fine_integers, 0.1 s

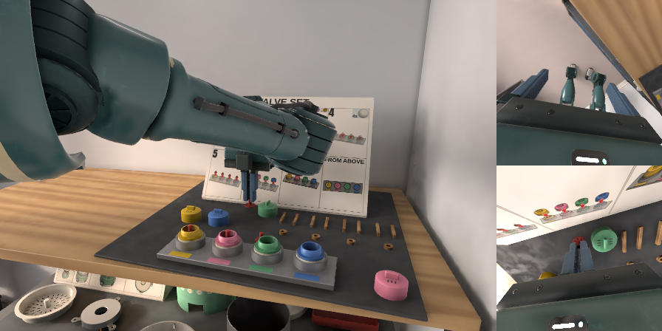R 465 -518 864, 1 0 -100, -61 -79 0, 6. L 398 124 1057, 0 0 -100, 0 -100 0, 110. Base. Camera -245 -308 1141, 93 -27 -26, -28 -96 -1
46475,-51788,86413,-29750,10085,-109,622,39795,12353,105667,31414,7,-3,11000,0,0,0

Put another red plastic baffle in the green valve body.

44605,-51496,89777,-29744,10090,-130,371,39778,12367,105675,31412,7,2,11000,-9,-1,-1
